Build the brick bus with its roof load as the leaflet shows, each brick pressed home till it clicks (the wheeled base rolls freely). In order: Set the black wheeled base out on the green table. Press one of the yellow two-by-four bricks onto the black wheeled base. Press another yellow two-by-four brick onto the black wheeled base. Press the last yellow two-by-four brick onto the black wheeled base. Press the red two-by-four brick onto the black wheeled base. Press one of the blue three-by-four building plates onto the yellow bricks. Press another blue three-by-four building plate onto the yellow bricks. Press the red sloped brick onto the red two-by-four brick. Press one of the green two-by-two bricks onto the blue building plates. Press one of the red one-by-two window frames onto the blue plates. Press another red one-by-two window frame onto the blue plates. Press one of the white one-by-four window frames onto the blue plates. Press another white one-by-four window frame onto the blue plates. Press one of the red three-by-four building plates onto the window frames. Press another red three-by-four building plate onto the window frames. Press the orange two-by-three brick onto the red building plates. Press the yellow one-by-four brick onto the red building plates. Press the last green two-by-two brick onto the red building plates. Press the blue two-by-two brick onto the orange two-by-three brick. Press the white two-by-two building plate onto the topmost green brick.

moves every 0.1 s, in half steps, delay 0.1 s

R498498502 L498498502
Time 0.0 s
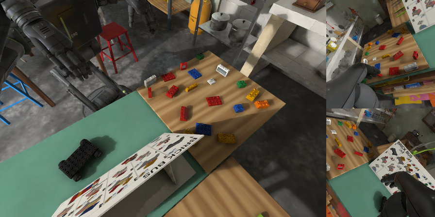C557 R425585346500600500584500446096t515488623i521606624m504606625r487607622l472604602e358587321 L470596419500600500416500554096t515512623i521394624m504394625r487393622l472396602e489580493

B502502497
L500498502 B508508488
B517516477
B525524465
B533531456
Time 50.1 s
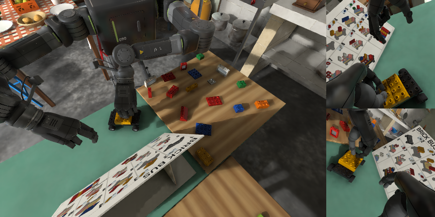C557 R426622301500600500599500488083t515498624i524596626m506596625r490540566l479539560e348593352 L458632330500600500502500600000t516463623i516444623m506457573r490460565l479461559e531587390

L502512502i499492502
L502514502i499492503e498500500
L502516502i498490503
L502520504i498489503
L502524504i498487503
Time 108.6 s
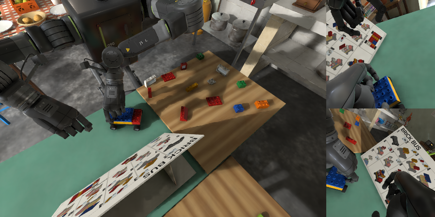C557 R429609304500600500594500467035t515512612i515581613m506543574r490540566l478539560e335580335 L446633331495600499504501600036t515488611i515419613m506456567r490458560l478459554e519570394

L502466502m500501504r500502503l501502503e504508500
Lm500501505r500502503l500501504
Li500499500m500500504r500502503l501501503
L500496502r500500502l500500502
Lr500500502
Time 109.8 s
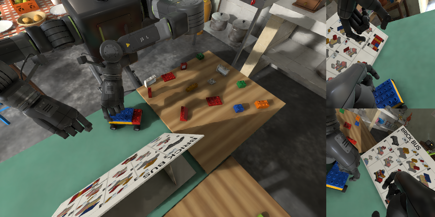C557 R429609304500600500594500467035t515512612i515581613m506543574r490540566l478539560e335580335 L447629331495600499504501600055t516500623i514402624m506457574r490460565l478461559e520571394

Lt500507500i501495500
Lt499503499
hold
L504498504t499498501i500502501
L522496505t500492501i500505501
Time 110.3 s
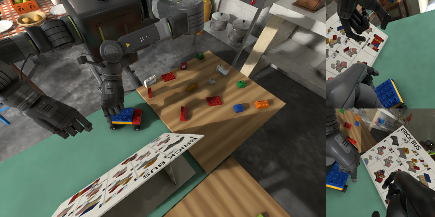C557 R429609304500600500594500467035t515512612i515581613m506543574r490540566l478539560e335580335 L446629331495600499504501600071t515512623i515396624m506457574r490460566l478461559e520571394

L544494506t500492501
L568492508500502498500t500494500i500506500
L586492510t500497501i500504501
L603494513500504498500t500492501i500509501m500500498r500500498l500500498e565500555
L613496514500506498500t500499500i499500500m499500500r500501500l501500500e567502564
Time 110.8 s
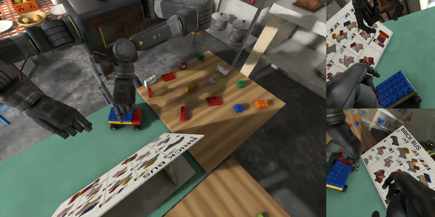C557 R429609304500600500594500467035t515512612i515581613m506543574r490540566l478539560e335580335 L462628333496600499505501600057t515503625i515404626m506457574r490459566l478461559e533572404

L619498514500506498500i500499499m500500501e566508570
L620502512500506498500t500504499i500496499m500500501r500500501e560514569
L618506512500504496500l500500501e553518567
L618510512500504496500e545516564
L609514514500504498500
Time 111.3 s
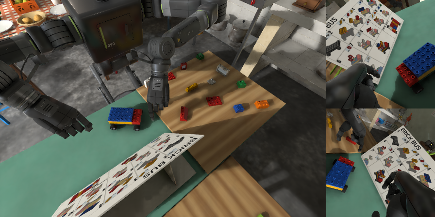C557 R429609304500600500594500467035t515512612i515581613m506543574r490540566l478539560e335580336 L493629335499600499510501600057t515502624i515405625m506457574r490460566l479461560e549575422

L598516511500504498500
L580518510
L564518509500502498500
L548518506
L532516506
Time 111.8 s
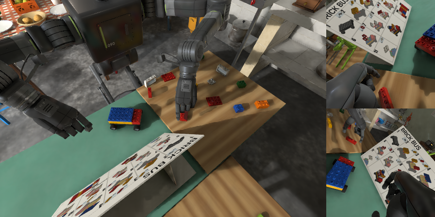C557 R429609304500600500594500467035t515512612i515581613m506543574r490540566l478539560e335580336 L515634337500600500513500599057t515503624i515404625m506457574r490460566l479461560e554580432

L516508503
hold
L500498502
hold
hold
L502514504
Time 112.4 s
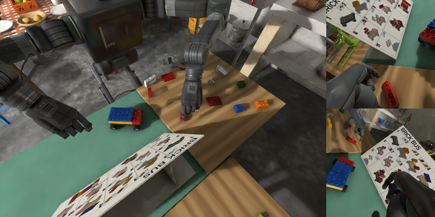C557 R429609304500600500594500467035t515512612i515581613m506543574r490540566l478539560e335580336 L518636337500600500513500599057t515503624i515404625m506457574r490460566l479461560e555581433

L502528504500502500500
L502534504e500512498
L502526502
L500516502
hold
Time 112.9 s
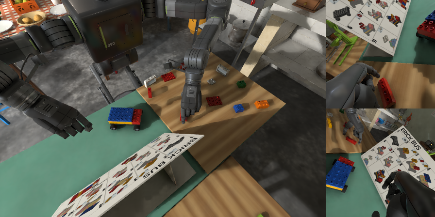C557 R429609304500600500594500467035t515512612i515581613m506543574r490540566l478539560e335579336 L518642338500600500514500599057t515503624i515404625m506457574r490460566l479461560e555583433

hold
hold
L502498502t500493500i500506500
L502500502t500488500i500511500
Lt500487500i500512500
Lt500488500i500512500
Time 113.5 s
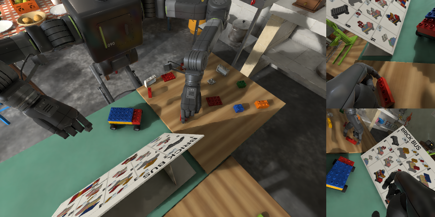C557 R429609304500600500594500467035t515512612i515581613m506543574r490540566l478539560e335580336 L518643337500600500514500599042t515493624i515414625m506457574r490460566l479461560e555584432

Lt500497500i500503500
Lt500487499i501513499m500500498r500500498l500500498
Lt501475497i502524497m500500497r500500497
L500496504t502468494i503531494m500500497l501500497
L500492504t502469495m500500497r500500497l501499497
L500480502t502467493i503532493m500500497r500500497
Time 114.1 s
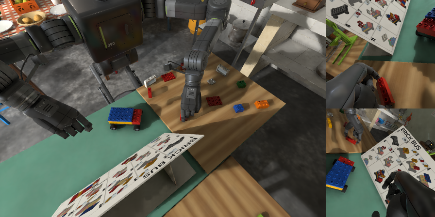C557 R429609304500600500594500467035t515512612i515581613m506543574r490540566l478539560e335580336 L518643338500600500513500599037t515489624i515417625m506456571r490460563l479461557e555584433

L498466502m500500497l501500498
L484454499m500500497r500500497l500500498
L464448496502498500500
L436450493502496500500m500500497r500499497l500500498e482464467
L412456489500494500500e472462453
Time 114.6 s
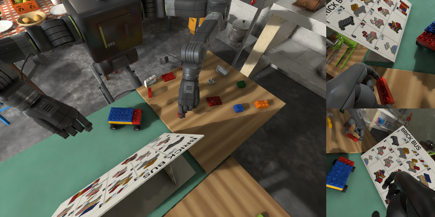C557 R429609304500600500594500467035t515512612i515581613m506543574r490540566l478539560e335580336 L513633337500600500512500599037t515489624i514417625m506456567r490460559l479460554e554580431

L396466489500494500500m500500497r500499498l500499498e465466444
L389472486500494500500e455472434
L389484486500494500500e450476431
L394494488500494500500m500499499r500499499l500499499e447484433
L406498489498494500500e449486441
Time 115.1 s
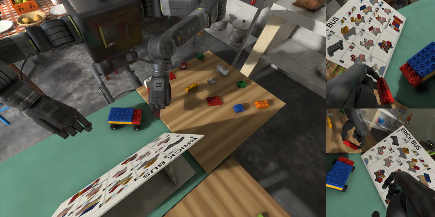C557 R429609304500600500594500467035t515512612i515581613m506543574r490540566l478539560e335579336 L483627333500600501507499600037t515489624i514417625m506456564r490459557l478459552e541571413

L420502492
L440506493500498502500r499499499
L456508496500498502500
L474508499
hold
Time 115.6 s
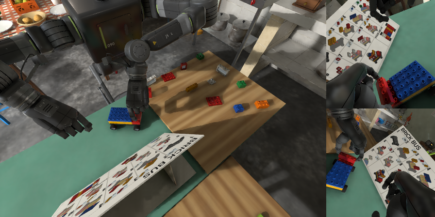C557 R429609304500600500594500467035t515512612i515581613m506543574r490540566l478539560e335580335 L469628331500600500504500600038t515489624i514417625m506455563r490458556l478458551e533571404

hold
hold
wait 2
L502498504
hold
hold
